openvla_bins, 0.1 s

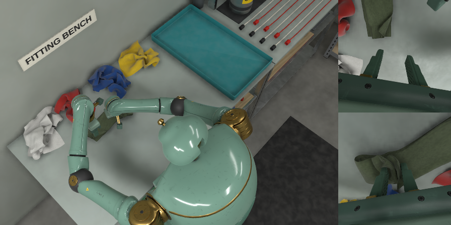R -254 -2 1770, -8 13 99, -90 41 -12, 26. L -341 76 1582, 0 49 87, 66 65 -37, 45. Base. Camera 2330, 1 -49 -87

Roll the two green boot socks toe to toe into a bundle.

129 127 127 127 129 129 61 128 128 129 128 126 126 104 128 128 128
